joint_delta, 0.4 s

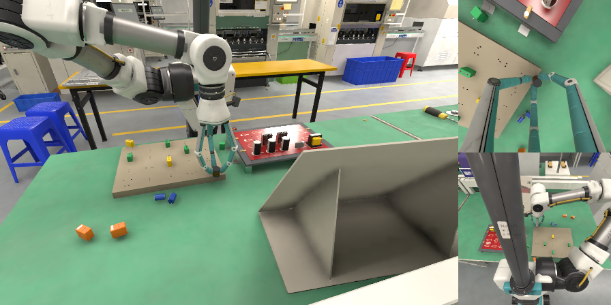R joints 153 35 -105 134 123 -75 92, 472 -54 26, 0 0 -100, 100 -3 0, 15, tips 0 -13 199, 15 6 203, -12 4 202. Torso joints 113. Base. Camera 982 -176 398, -81 26 -53, 30 95 0

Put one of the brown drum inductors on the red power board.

R500500525476516469491485t500500500i487497496m513498496 B500500500
